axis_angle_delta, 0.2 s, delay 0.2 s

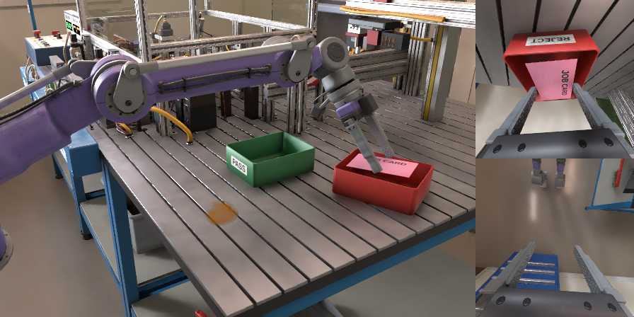R 445 87 311, 0 0 -100, 0 100 0, 80. L 171 959 75, 52 25 -81, -43 90 0, 75. Camera 727 290 451, -79 46 -41, 51 86 -1

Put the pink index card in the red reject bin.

right position: 0.0 0.0 0.0
left position: 0.0 0.0 -4.2; rotation: -0.61 0.74 0.30 0.1; gripper: 7.3
